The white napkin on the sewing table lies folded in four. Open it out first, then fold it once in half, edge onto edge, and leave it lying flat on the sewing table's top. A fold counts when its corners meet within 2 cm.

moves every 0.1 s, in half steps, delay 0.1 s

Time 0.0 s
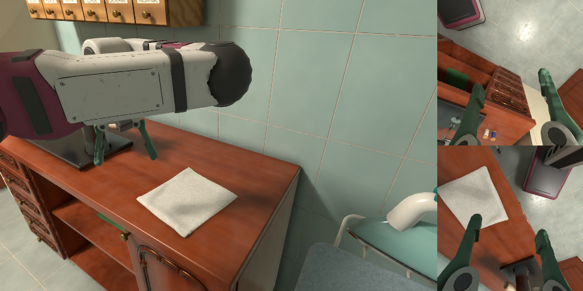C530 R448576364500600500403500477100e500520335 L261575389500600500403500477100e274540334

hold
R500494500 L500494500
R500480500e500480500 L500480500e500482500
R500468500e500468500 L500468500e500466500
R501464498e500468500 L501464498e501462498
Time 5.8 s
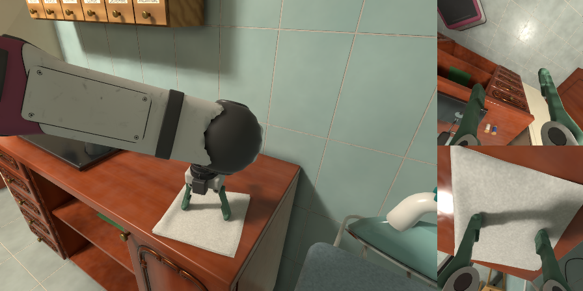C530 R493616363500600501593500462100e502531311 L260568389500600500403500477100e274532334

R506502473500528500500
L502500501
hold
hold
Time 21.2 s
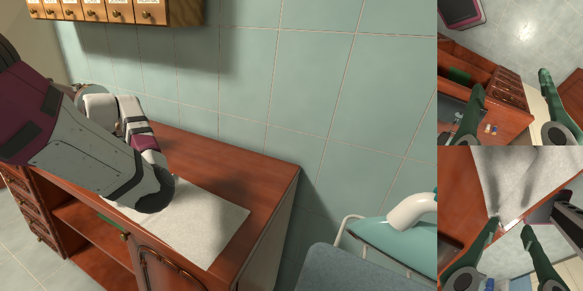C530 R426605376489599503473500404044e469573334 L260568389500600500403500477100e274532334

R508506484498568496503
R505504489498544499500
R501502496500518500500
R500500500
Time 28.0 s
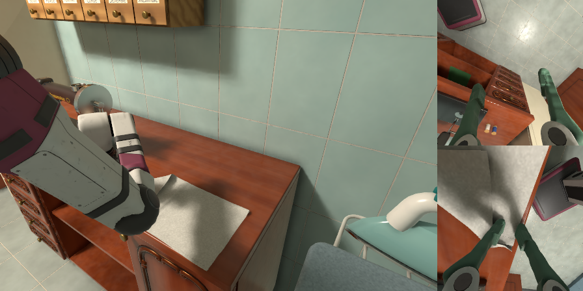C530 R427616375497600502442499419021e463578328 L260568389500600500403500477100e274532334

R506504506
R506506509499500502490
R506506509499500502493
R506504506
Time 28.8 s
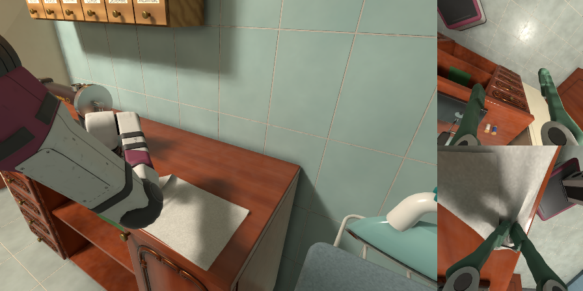C530 R428616378496600500442498419002e464577330 L260568389500600500403500477100e274532334

hold
hold
hold
R504470508502500501500
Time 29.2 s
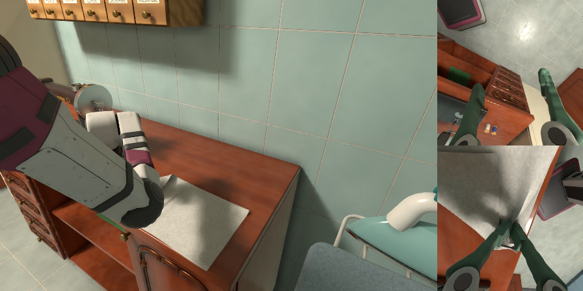C530 R429616378496600500442498419002e465576331 L260568389500600500403500477100e274532334

R509436515505500503500
R513422520507500504500
R515422524506500506500
R519426529504498505500
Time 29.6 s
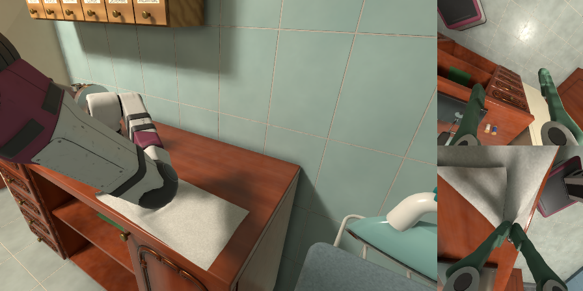C530 R431601382492600505442499419002e473568339 L261568389500600500403500477100e274532334

R522430536
R524436540502500501500
R523444537503500499500
R515466524
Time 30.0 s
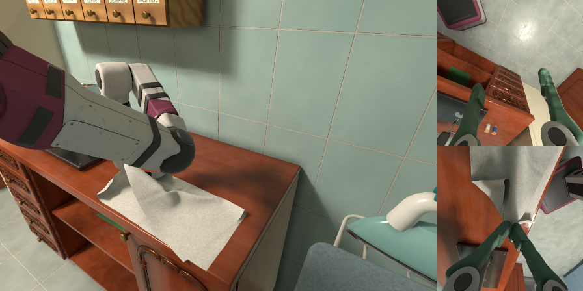C530 R436587391491599506442500418002e479556348 L261568389500600500403500477100e274532334

R506486509
R502496501
R500500500
hold
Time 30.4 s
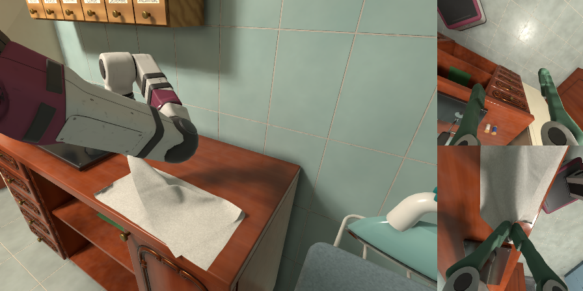C530 R437585392491599506442500418002e479554349 L260568389500600500403500477100e274532334

hold
hold
hold
hold
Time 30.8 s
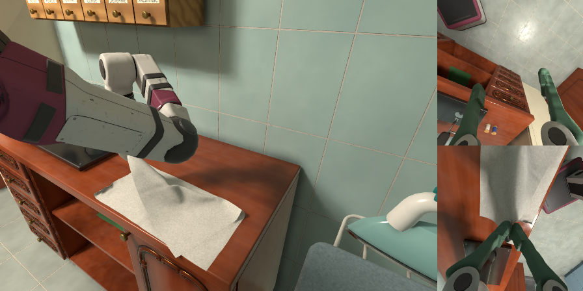C530 R437585392491599506442500418002e479554349 L261568389500600500403500477100e274532334

hold
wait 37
R520480535500498500500
R542462571501498498500
R552462585502498497500
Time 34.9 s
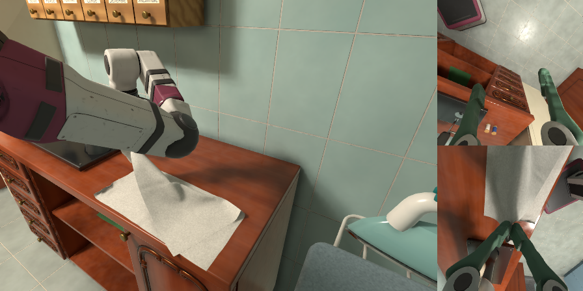C530 R441581399491599506443500418002e480550353 L260568389500600500403500477100e274532334

R553470587503498495500
R554480588500498493500
R554492586498498492500
R547502574495498489500
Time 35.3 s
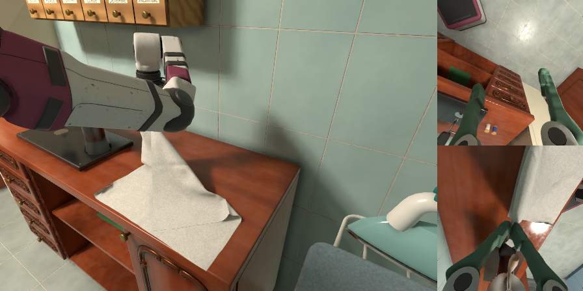C530 R454577420495600504445500417002e475542364 L261568389500600500403500477100e274532334

R542508566493498488500
R537516560496498492500
R534522558
R531522551
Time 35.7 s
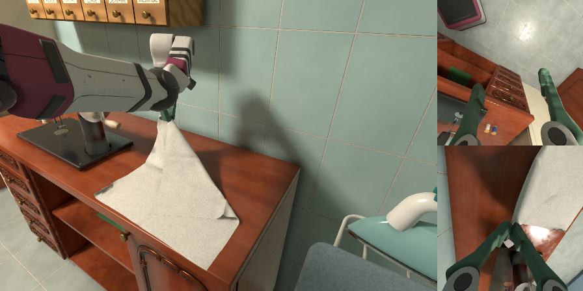C530 R461580432499600499446499416002e466535374 L260568389500600500403500477100e274532334

R526524544
R525532543511498495500
R527540546521498490500
R531552551529498488500
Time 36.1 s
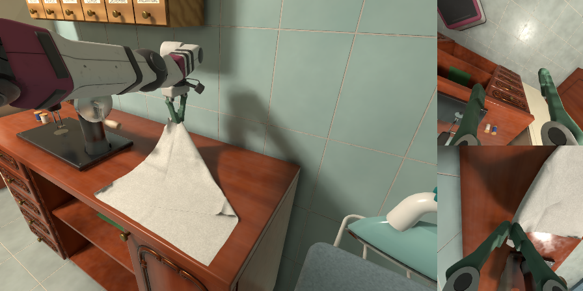C530 R467587442502600506447507416002e460529378 L260568389500600500403500477100e274532334

R530564553535498487500
R524566544533500486500
R517562533529500488500
R511556524527500489500
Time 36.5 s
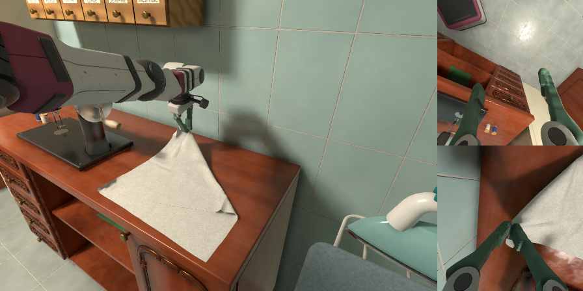C530 R472602451511594531449532420002e460536376 L261568389500600500403500477100e274532334

R508554517524500489500
R507552512520500492500
R504548508517500492510
R501530503511500495500
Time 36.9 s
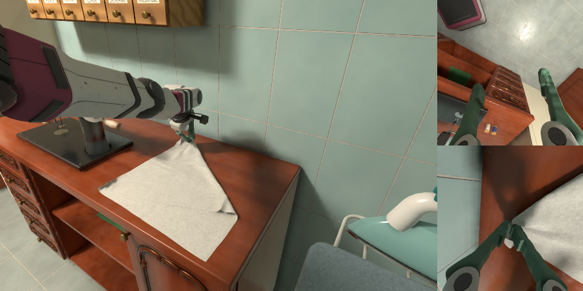C530 R473612454517589542451545425002e459544373 L261568389500600500403500477100e274532334

R500510500
hold
hold
hold
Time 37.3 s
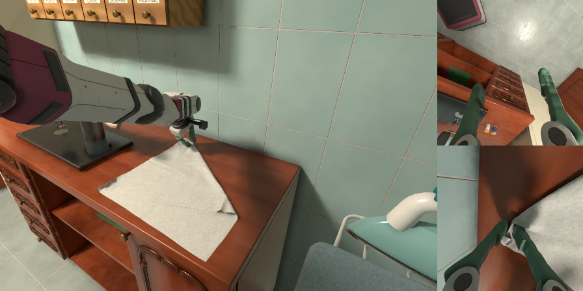C530 R473613454517588544452547426012e459545373 L260568389500600500403500477100e274532334

R502500501500500500514
R504496505
R504492508
R504486508
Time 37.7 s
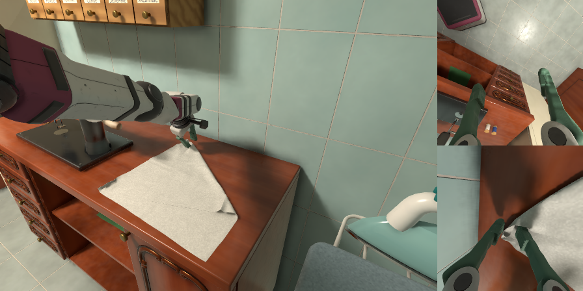C530 R474612455517588544452546426026e458543374 L261568389500600500403500477100e274532334

R504482508
R505488503
hold
hold
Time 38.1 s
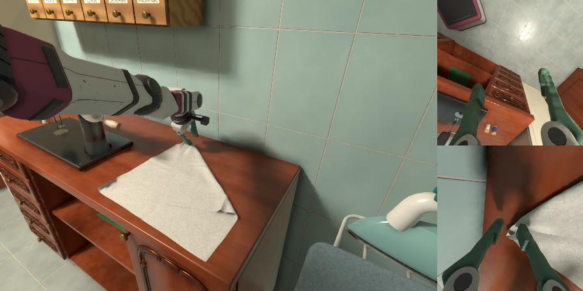C530 R475610456517588544452547426026e458541375 L261568389500600500403500477100e274532334

R500500500
hold
R498494496497498501513
R497464476480492506500
R494436451459482511516
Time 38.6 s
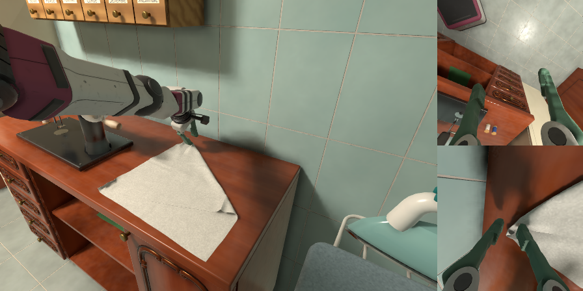C530 R474607454515591538453541422027e460540375 L260568389500600500403500477100e274532334

R486450426446460505500
R479482412444442501500
R478500414456436505500
R479506419472434510500
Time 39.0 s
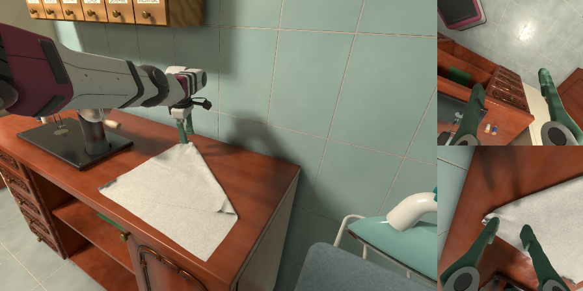C530 R471601437504600507487507401042e463538374 L260568389500600500403500477100e274532334

R480510417486432507500
R480510415493430503500
R477510404496422502503
R475510397497414501500
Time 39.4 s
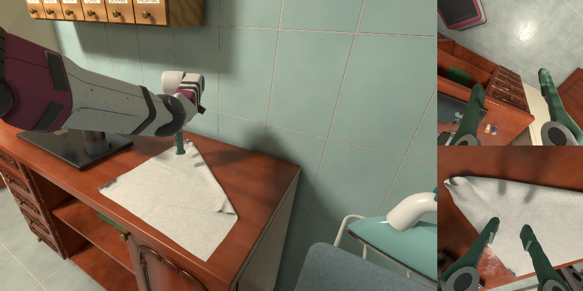C530 R466603418501600501540501408042e475550358 L261568389500600500403500477100e274532334

R472512393497410501500
R472514393497410501504
R473512396496412502500
R474512401496416502500
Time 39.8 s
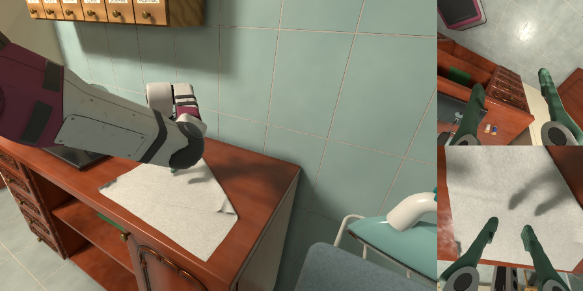C530 R461605395501600501588500453046e485555340 L261568389500600500403500477100e274532334

R483508431498442503500
R492504468499472502500
R497502491
hold
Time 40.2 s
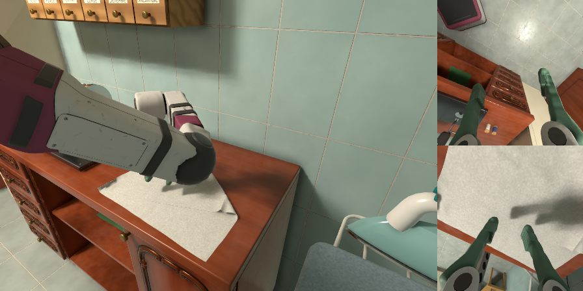C530 R458606386500600501598500480046e488555334 L261568389500600500403500477100e274532334

hold
hold
R497512498499500502489
R495528497499502502478
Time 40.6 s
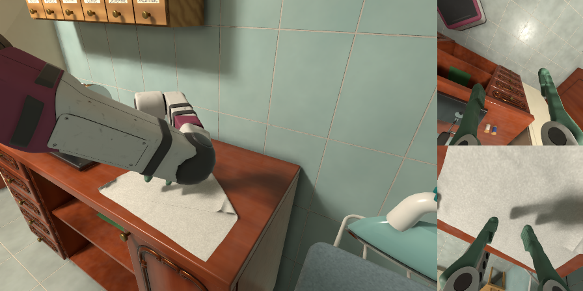C530 R458608386500600500598500479046e487555334 L260568389500600500403500477100e274532334

R497534498501502503500
R496532499
R496528499500502500500
R498524499
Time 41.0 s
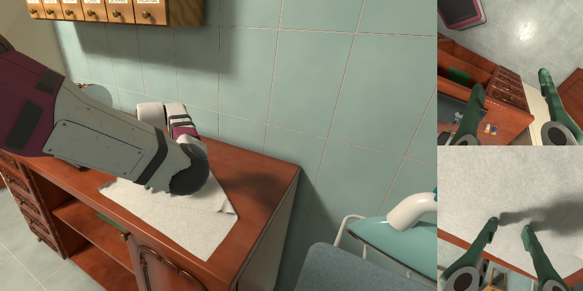C530 R457615385499600500598501478046e484560332 L261568389500600500403500477100e274532334

R500514500
hold
R500506500501500503476
hold
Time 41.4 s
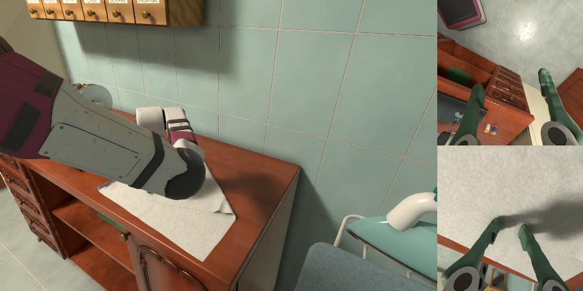C530 R457616385499600500598501478026e484561332 L260568389500600500403500477100e274532334

hold
hold
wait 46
R500504500500500500491
R503504499500500500491
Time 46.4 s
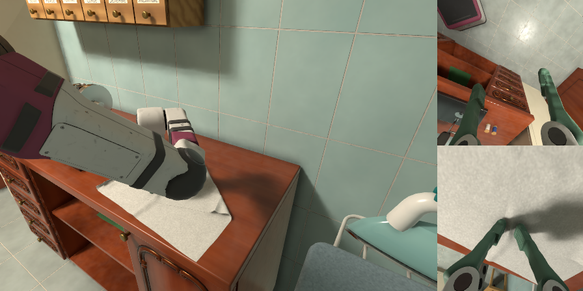C530 R457616385499600500598501478018e484561331 L260568389500600500403500477100e274532334

R506504499501500503500
R507504500
R508504498499500502495
R508504498
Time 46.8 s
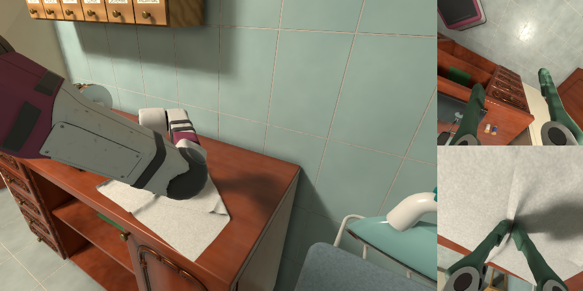C530 R458616385498600501598502478006e485560331 L260568389500600500403500477100e274532334

R508504498502500501500
R508504498
hold
R506504499
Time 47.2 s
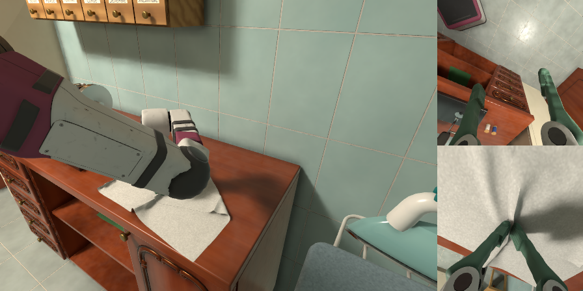C530 R460616385497600501598503478002e486559330 L260568389500600500403500477100e274532334

hold
R503504499
hold
R512492503498496499500
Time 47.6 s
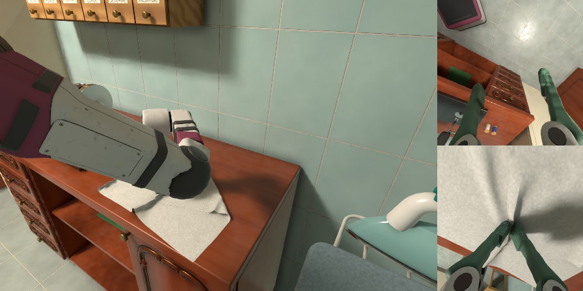C530 R460616385498600501598503479002e486559330 L260568389500600500403500477100e274532334

R531470511499486497500
R549458520499476497500
R563464525499468497500
R569478526499466497500
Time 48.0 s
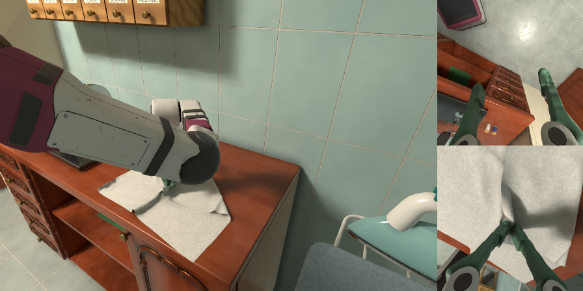C530 R470609389499600500600501495002e491551333 L261568389500600500403500477100e274532334

R570492525501466498500
R569500526500466500500
R567500525500466500500
R564500526501466498500
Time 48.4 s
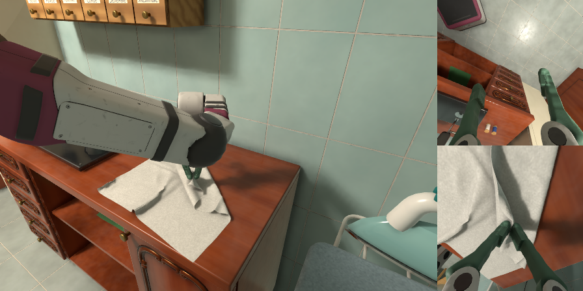C530 R485608394499600500598501521002e492546336 L261568389500600500403500477100e274532334

R564500526501466498500
R563500525501468498500
R561500524501470498500
R558502521501470498500
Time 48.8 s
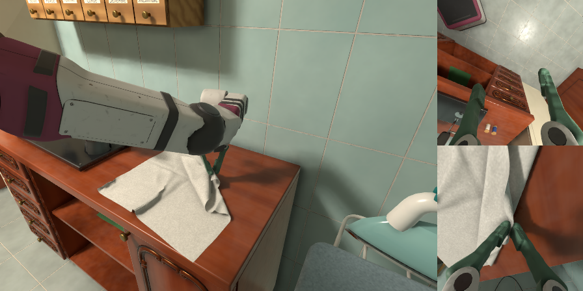C530 R499608400499600500590501544002e491544342 L260568389500600500403500477100e274532334

R555502522501472498500
R552500522502474497500
R551500521502474497500
R555500522507472490500
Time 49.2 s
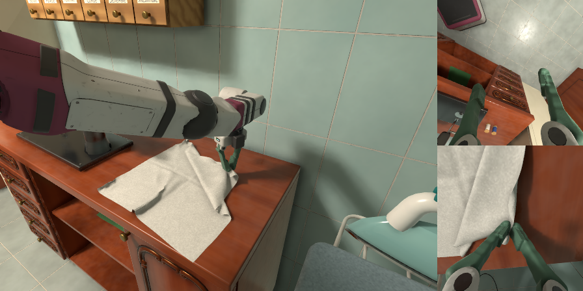C530 R511608405499600501579500561002e487540352 L261568389500600500403500477100e274532334

R563500525514468478500
R569500529520466470500
R569500529520468466500
R554500524517476471500
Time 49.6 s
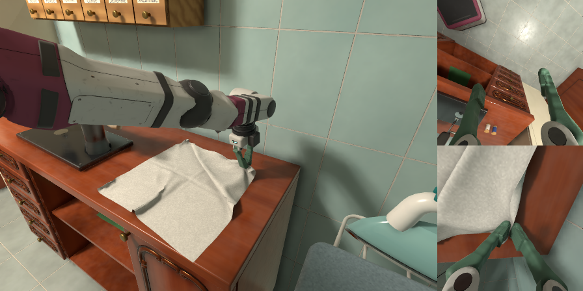C530 R527608411519597517557475578002e486538353 L261568389500600500403500477100e274532334

R527500513510488485500
R508500506504496493500
R502500501
hold
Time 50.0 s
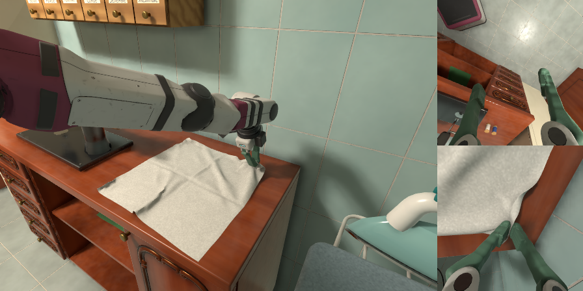C530 R529608412523595521553470579002e487539352 L261568389500600500403500477100e274532334

hold
hold
hold
R500500500
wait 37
R521510509509500489500
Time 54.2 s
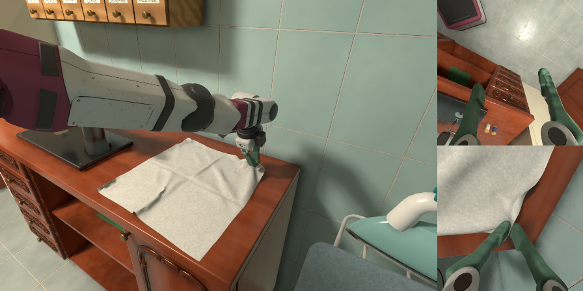C530 R529608412523595521553470579002e487539352 L261568389500600500403500477100e274532334

R542520520521500475500
R549522523525500466500
R547518519524502463510
R528510512515502477500
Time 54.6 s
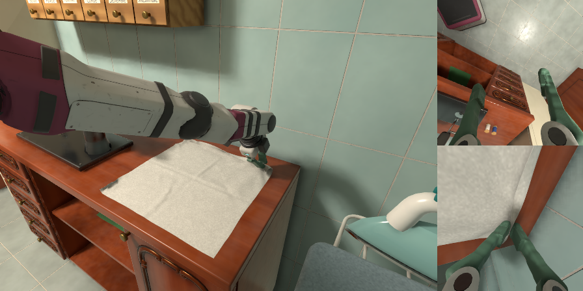C530 R539612417543583535545447572002e486544350 L261568389500600500403500477100e274532334

R511502505507500493500
R502500501
R500500500501500498500
hold
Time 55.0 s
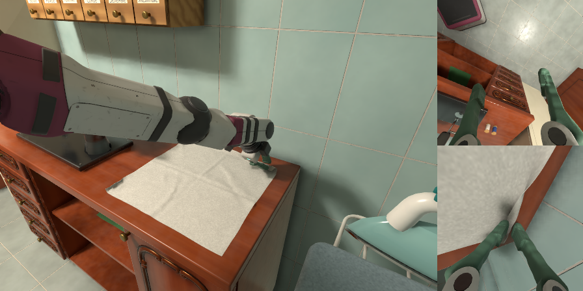C530 R540613417546581538543443570012e485545350 L260568389500600500403500477100e274532334

R500500500500500500514
R501496503
R503492507
R504484508
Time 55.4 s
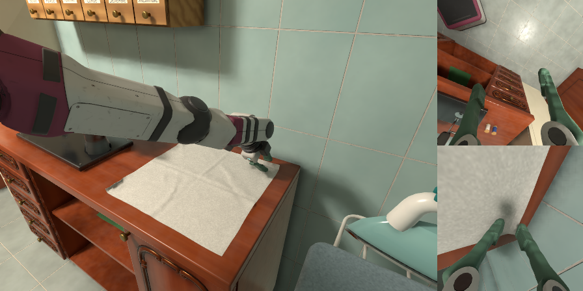C530 R540612418546581538543443570026e485544351 L261568389500600500403500477100e274532334

R504480508
hold
R503496499
hold
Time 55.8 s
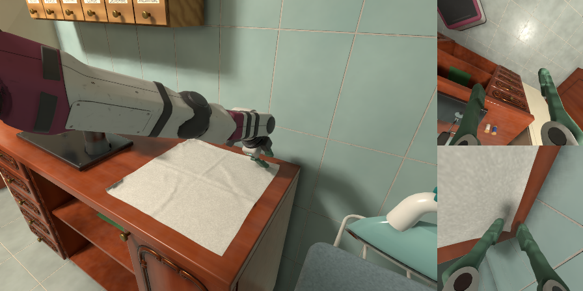C530 R541609419546581538543443570026e485543352 L260568389500600500403500477100e274532334

hold
R487466480482500519511
R469436456465500539515
R454444431455500542500
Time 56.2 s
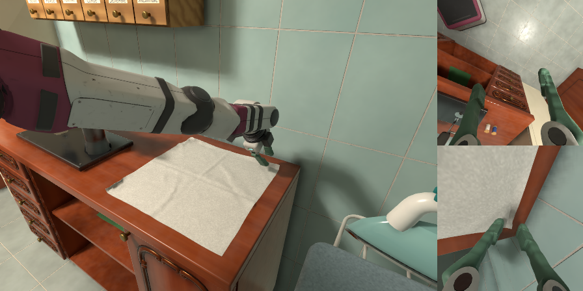C530 R538603415534590527550459577026e488537351 L261568389500600500403500477100e274532334

R445470413454498541516
R444492410464498543500
R446506414478500541500
R454510421491500525500
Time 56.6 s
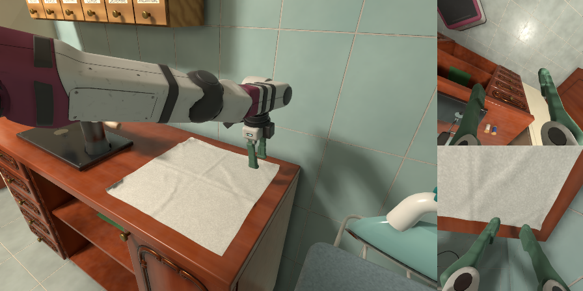C530 R527600396505600502555495583042e493534345 L260568389500600500403500477100e274532334

R457510424496498509500
R451508418
R446510412498498503500
R442512409499498504500
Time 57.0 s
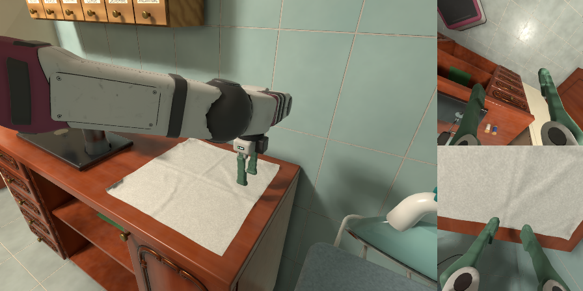C530 R517602379502600501554499584042e502528324 L261568389500600500403500477100e274532334

R444512410499498504503
R445510409498498503500
R446510412497498501500
R454510424491498492500
